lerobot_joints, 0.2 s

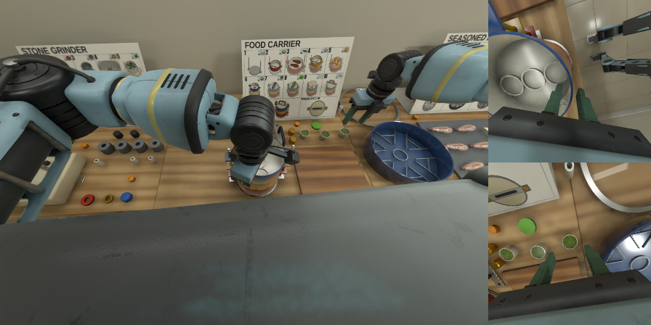R joints 115 54 -116 68 101 -70 14, 556 -474 92, 0 0 -100, -4 -100 0, 55. L joints 110 7 -97 111 87 -84 -17, 335 -40 145, 0 0 -100, -86 52 0, 27. Torso joints 457. Base. Head -6 60. Camera 148 -7 556, 49 -5 -87, -10 -99 0
{"right_j1.pos": 114.9, "right_j2.pos": 53.9, "right_j3.pos": -116.4, "right_j4.pos": 68.5, "right_j5.pos": 101.4, "right_j6.pos": -69.9, "right_j7.pos": 14.0, "right_grip.pos": 50, "left_j1.pos": 110.0, "left_j2.pos": 6.9, "left_j3.pos": -97.2, "left_j4.pos": 110.8, "left_j5.pos": 87.1, "left_j6.pos": -83.5, "left_j7.pos": -17.1, "left_grip.pos": 25, "t1.pos": 457.3, "forward.pos": 0.0, "left.pos": 0.0, "turn_left.pos": 0.0, "pan.pos": -5.8, "tilt.pos": 60.2}

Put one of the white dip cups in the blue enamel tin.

{"right_j1.pos": 114.9, "right_j2.pos": 54.0, "right_j3.pos": -116.4, "right_j4.pos": 68.5, "right_j5.pos": 101.4, "right_j6.pos": -69.9, "right_j7.pos": 14.0, "right_grip.pos": 50, "left_j1.pos": 111.7, "left_j2.pos": 7.2, "left_j3.pos": -95.0, "left_j4.pos": 111.1, "left_j5.pos": 89.5, "left_j6.pos": -85.2, "left_j7.pos": -17.3, "left_grip.pos": 25, "t1.pos": 457.3, "forward.pos": 0.0, "left.pos": 0.2, "turn_left.pos": 0.0, "pan.pos": -5.7, "tilt.pos": 60.2}
